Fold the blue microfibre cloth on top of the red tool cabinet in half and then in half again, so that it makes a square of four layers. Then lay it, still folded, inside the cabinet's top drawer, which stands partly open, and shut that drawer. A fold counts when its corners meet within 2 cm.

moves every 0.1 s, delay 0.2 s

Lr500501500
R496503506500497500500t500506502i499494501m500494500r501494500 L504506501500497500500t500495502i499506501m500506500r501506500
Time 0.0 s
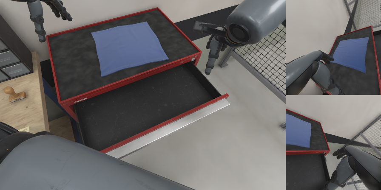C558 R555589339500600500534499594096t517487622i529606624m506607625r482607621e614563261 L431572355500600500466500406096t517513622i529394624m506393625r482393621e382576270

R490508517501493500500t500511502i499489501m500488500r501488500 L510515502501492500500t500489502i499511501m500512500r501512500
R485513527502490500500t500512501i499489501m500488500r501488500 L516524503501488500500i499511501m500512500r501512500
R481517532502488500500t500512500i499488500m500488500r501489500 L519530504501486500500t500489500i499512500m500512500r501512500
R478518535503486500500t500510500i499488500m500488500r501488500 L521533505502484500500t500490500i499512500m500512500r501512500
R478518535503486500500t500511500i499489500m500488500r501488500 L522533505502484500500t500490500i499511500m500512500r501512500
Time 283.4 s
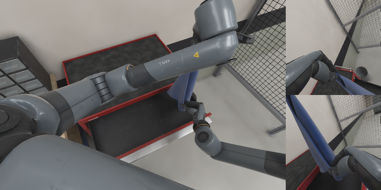C558 R550662336443550565576500565000t516539625i524551625m506551626r487548621e613587246 L551591354504599514470514406000t516461624i524449625m506452625r487452621e466597312

hold
hold
hold
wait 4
R502496499499499499500 L494499499501496499500
R504491499498497498500 L488497497501492498500
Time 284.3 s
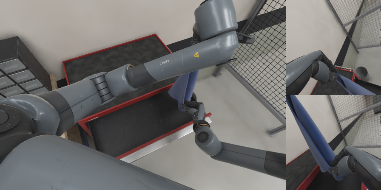C558 R550662336443550565576500565000t516539625i524551625m506551626r487548621e613587246 L551591354504599514470514406000t516461624i524449625m506452625r487452621e466597312

R506488499497495497500 L483496496501490497500
R507487498496495496500 L481496496502489497500
R507486498496495496500e510476503 L480496496502488497500
R507486499497494496500e509472507 L480496495502487497500
R507486500497494496500e507471509 L481497496502488497500
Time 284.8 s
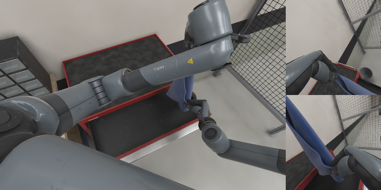C558 R552657335442556559571500570000t516539625i524551625m506551626r487548621e616581245 L543590353507598517487518403000t515461624i524449625m506452625r487452621e464599310

R507487500496495496500e506470509 L482498496502488497500
R508486501496495496500e505469508 L483498496502488497500e502511488
R508485502496494496500e504470507 L482499496502488496500e514522471
R511484504497493496500e504472502 L482500496501488495500e514523469
R511484505497493496500 L483503496500489494500e506517476
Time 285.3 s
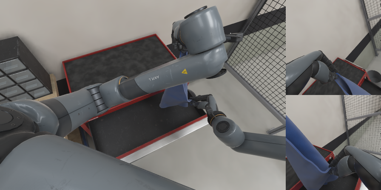C558 R557650334441564549564500577000t516539625i524551625m506551626r487548621e620566249 L533588351509597523510522403000t515461624i524449625m506452625r487452621e462603306

R511484507497493495500e502475501 L484504496501489494500e501513481
R511484509497493495500e500473503 L484504497501489494500e500511482
R511484510497493495500e500476502 L484505498500489494500e499510484
R511484509497493495500e499477501 L484505498500490494500e499509485
R511484508497493495500t506539479e498477502 L485505497500489494500e498509485
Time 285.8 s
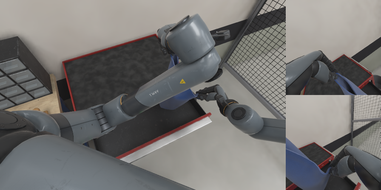C558 R563641338441571538553499585000t516539625i524551625m506551626r487548621e621551250 L524590349516595526533520408000t515461624i524450625m506452625r487452621e465613293

R511483508497493495500e499480500 L486505496501489493500e498508485
R511483508497493496500e499482498 L485505496501489493500
R510483508497493496500e499484498 L485506497500489494500
R509484509498493495500e499486498 L487508498500489494500
R507484509498492495500e499492499 L488510498499490493500
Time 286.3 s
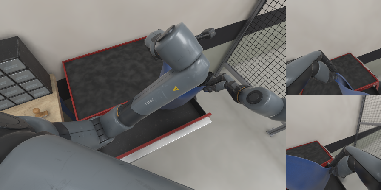C558 R569633342443578526541500591000t516539624i524551625m506551626r487548621e621540251 L516593348522593531553515417000t515461624i524450625m506452625r487452621e464618285

R506485507498493496500 L490512498499491493500
R506485507499493496500 L491513498498490493500
R505485506499493496500 L492514498497490492500
R505484506499493495500e504508492 L492515498498490492500
R504484506499493495500 L492516498498490492500
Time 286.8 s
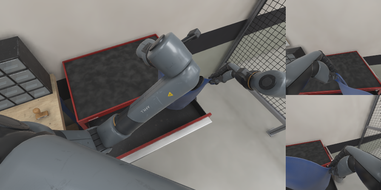C558 R573625346448584516529499596000t516539624i524551625m506551626r487548621e622537248 L511599347528590533569505428000t515461624i524450625m506452625r487452621e462621277

R504485507498493496500 L492516499498491492500
R502485507499493496500 L492515499498491493500e493503490
R503486507499493496500e501504499 L492515499498491493500e488502496
R503487506499494497500e501504500 L493513499498492494500e491502495
R502490504499496497500e500502501 L495511499498494495500
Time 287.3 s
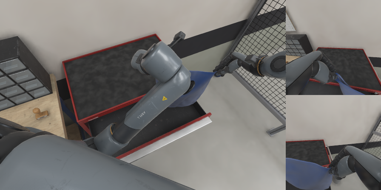C558 R575616349454588508516499599000t516540624i524551625m506551626r487548621e623540245 L507608346535586536581491442000t514461624i524450625m506452625r487452621e460623269

R501494502500498498500e500499500 L498506499499496497500
hold
hold
hold
hold
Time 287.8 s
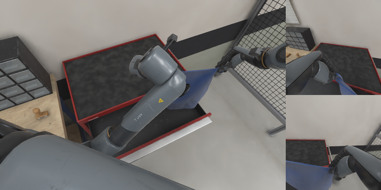C558 R576613350456590505511500599000t516540624i524551625m506551626r487548621e623541246 L505612346538585537584485449000t514461624i524450625m506452625r487452621e458624266

L499500500
hold
hold
hold
hold
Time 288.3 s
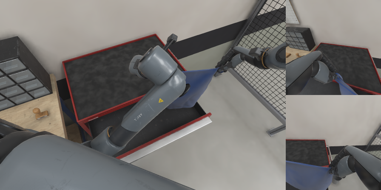C558 R576613350456590505511500599000t516540624i524551625m506551626r487548621e623541246 L505612346538585537584485449000t514460624i524450625m506452625r487452621e458624266

hold
hold
hold
hold
hold
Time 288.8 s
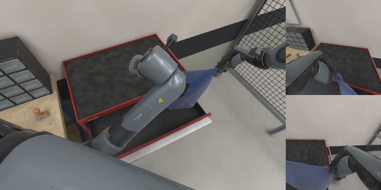C558 R576613350456590505511500599000t516540624i524551625m506551626r487548621e623541246 L505612346538585537584485449000t514460624i524450625m506452625r487452621e458624266

hold
hold
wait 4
R499496500500499499500 L500505500501501499500
R497492500501498498500 L501512500502503497500
R495488501501498497500 L501518500504504496500
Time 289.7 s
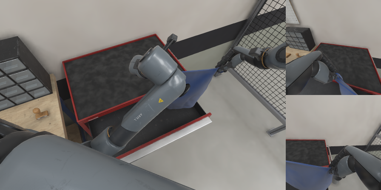C558 R576613350456590505511500599000t516540624i524551625m506551626r487548621e623541246 L505612346538585537584485448000t514460624i524450625m506452625r487452621e458624266

R493485501501498496500 L500521500505504496500e472503489
R492484500501497495500 L500523500505504496500e464501494
R492484500501497495500 L501525501505505495500e463498495
R492484501501497495500 L503526501505505495500e469498492
R491485501501497495500 L506525501506506495500
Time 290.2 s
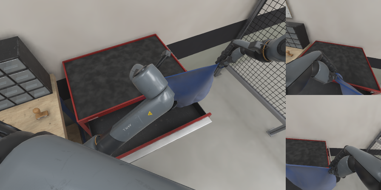C558 R573606351463593505507497600000t516540624i524551625m506551626r487548621e622536246 L506622346546579541579484441000t514460624i524450625m506452625r487452621e446625261

R491485500501498495500 L509523501505506496500
R491485500501498496500 L511521501505506496500
R491486500501498496500 L513521501505507496500
R490487500501498495500 L513520502504507496500
R491489500500498495500 L512518502504506497500
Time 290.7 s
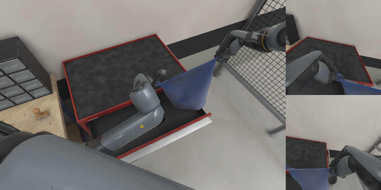C558 R569598351471595506502495600000t516540624i524551625m506551626r487548621e620530248 L511635347557570542571484431000t514460624i524450625m506452625r487452621e435624256

R492489501500498496500 L511517502504506497500e493498502
R493490500501498496500 L510515502503505497500e493498503
R494491500501499497500 L509513502503504497500e496499503
R494492500501499498500 L507512501503504498500
R495494500500499498500 L505509501502503499500
